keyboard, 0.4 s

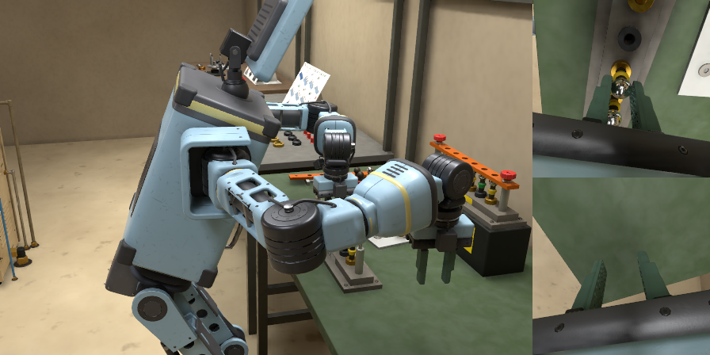R 322 550 909, 0 100 1, 100 0 7, 38. L 186 635 1356, 1 100 0, 97 -1 23, 23. Base. Camera 731, 0 36 93, 100 0 0

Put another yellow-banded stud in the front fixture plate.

L> z12
